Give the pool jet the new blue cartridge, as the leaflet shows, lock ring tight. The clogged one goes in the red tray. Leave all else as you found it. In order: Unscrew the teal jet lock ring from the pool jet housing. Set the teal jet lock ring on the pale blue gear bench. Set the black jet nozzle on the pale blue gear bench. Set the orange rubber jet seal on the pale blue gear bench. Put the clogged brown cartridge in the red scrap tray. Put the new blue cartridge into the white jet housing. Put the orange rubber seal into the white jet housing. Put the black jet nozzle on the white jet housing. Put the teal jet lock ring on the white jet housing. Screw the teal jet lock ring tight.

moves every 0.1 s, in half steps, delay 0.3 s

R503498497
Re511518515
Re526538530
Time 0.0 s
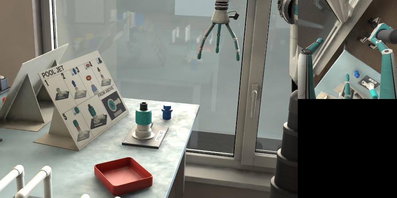C518 R579600718498600499487499401175t500404700i583548700m417548700e648470720

Re538558543
Re542570550
Re542580552
Re540584552
R507506516e535586548
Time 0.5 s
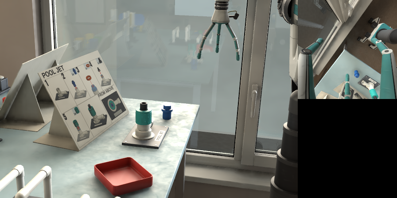C518 R578599716498600500488499401175t500404700i583548700m417548700e653476725

R505502513 B500500500
hold
hold
hold
hold
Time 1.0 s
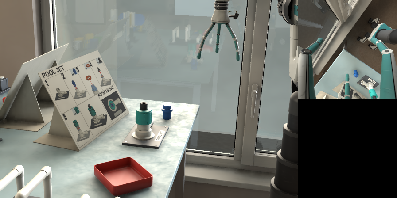C518 R578599715499600500488499401175t500404700i583548700m417548700e655480727

R506502510e490486492
Re481474484
Re474462476
Re474464476
R502500502e499506504
hold
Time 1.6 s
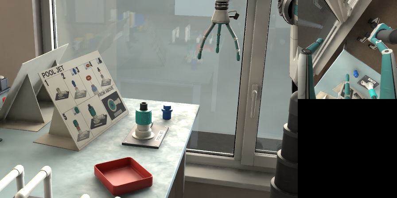C518 R579600716498600499488499401175t500404700i583548700m417548700e655479726

B501502500
B502509500
B503520500
B505533500
B507545500
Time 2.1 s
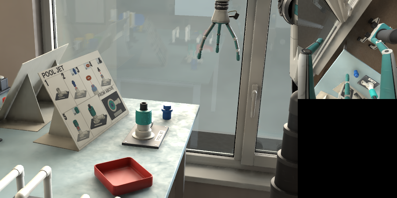C518 R578599716498600499488499401175t500404700i583548700m417548700e653477725

B509555500
B509562500
B510564500
B510563500
B510560500
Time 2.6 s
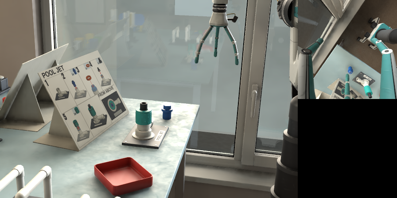C518 R573600696498600499488498401175t500404700i583548700m417548700e648476707

B509554500
B508546500
B506537500
R503502507 B504526500
B502513500
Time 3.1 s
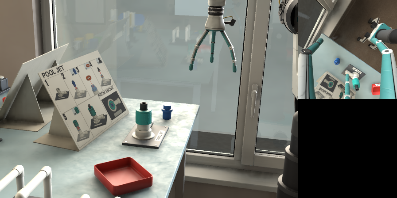C518 R564599663498600500488499401175t500404700i583548700m417548700e639477675

hold
hold
hold
hold
hold
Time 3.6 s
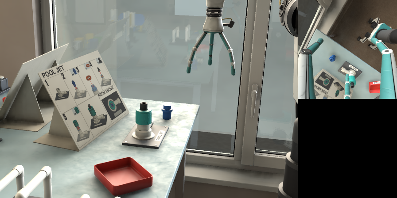C518 R562600654498600499487499401175t500404700i583548700m417548700e637478664

hold
hold
hold
hold
hold
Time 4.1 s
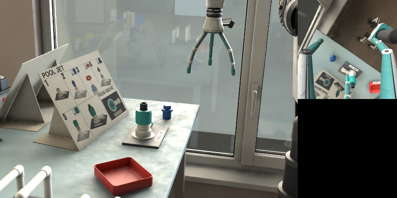C518 R562600655498600499487499401175t500404700i583548700m417548700e636477663

R493500492500502500500t500504500i497498500m503498500
R483502484500504500500t500509500i492495500m508495500
R469502475502506500500t500512500i490494500m510494500
R456504468502508500500t500511500i490495500m510495500
R441506461500512500500t500511500i490495500m510495500
R428508454500514502500t500511500i490495500m510495500
R417510447500516502500t500511500i491494500m509494500
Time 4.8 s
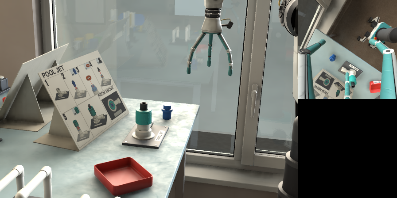C518 R559600653498600499486499401160t500413700i575543700m425543700e633477664

R410512442500518502500t500511500i491494500m509494500
R407512439500518500500t500511500i491494500m509494500
R405512437500518502500t500511500i490495500m510495500
R405514437500518502500t500504500i494497500m506497500e392518489
R406514435500518502500t500518499i477487499m523487499e402536499
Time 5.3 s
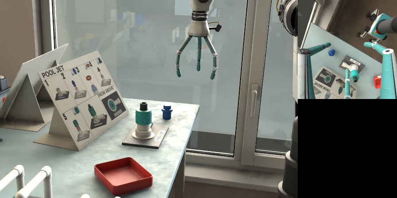C518 R543603644499600500475500403120t500434700i558533700m442533700e610476664

R405514437500520502500t500502500i498499500m502499500e407550506
R405514438500520502500e409552503
R405512438500520502500e409548493
R405512437500518502500e410548489
R409512437500518502500e417552488
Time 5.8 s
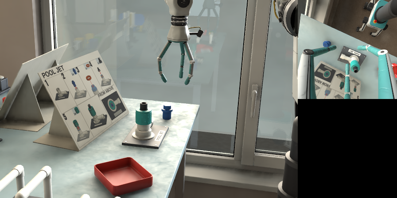C518 R526605633499600501464500407080t500451699i539523700m461523700e592479661

R415512439498516502500e422548483
R427512447498514502500e433536477
R440508454500512502500e442524473
R452506465500510502500e457520480
R465504472500508502500e470520489
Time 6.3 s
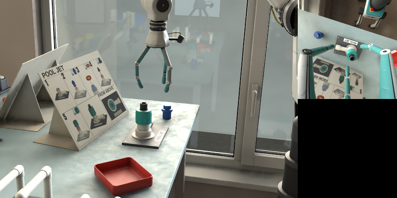C518 R507608622499600501453500412100t500444700i549528700m451528700e573488658

R477502483
hold
hold
hold
hold
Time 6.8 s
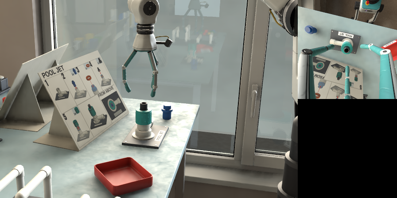C518 R497610615499600500447500415100t500444700i549528700m451528700e564492653

hold
hold
R503496497
R505496495
hold
R503496497
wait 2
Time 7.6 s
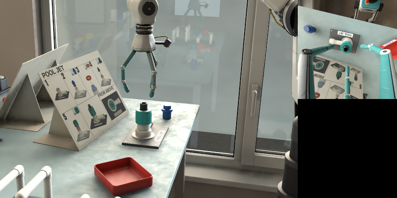C518 R497610615498600500447499415100t500444700i549528700m451528700e564492653

R502502498500502502500t500505500i496497500m504497500
R502506500500504502500t500511500i491494500m509494500
R502514502500506502500t500505500i493496500m507496500
R501522504500508500500t500518497i477487496m523487496
R503530505500512500500t500503500i498499500m502499500
R503536505500514500500
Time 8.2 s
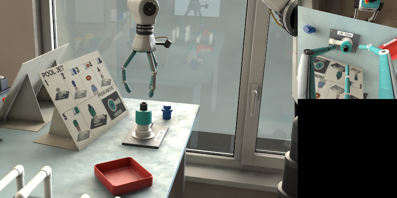C518 R497611615498600500445499416083t500452700i541524700m459524700e564492653

R503544505500516500500
R501548504502518500500t500498500
R500550502502518500500
R498550498502518500500e478532499
R499548496500518502500e480530500
